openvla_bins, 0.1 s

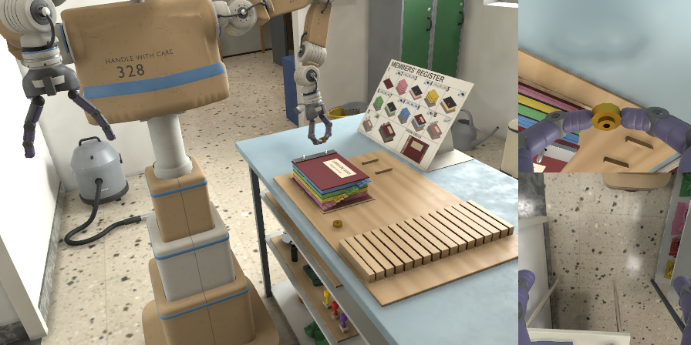R -362 -59 816, 10 88 46, 93 -24 26, 126, tips 0 -74 146, 0 74 147. L 221 -102 1463, 28 92 29, 62 -40 67, 20, tips 0 20 130, 0 -17 130. Base. Camera 679, -10 -88 -46

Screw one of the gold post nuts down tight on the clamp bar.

128 128 128 128 128 128 255 128 128 128 128 128 128 127 125 127 131 109 129 11 128 128 128 128 128 128 128 128 128
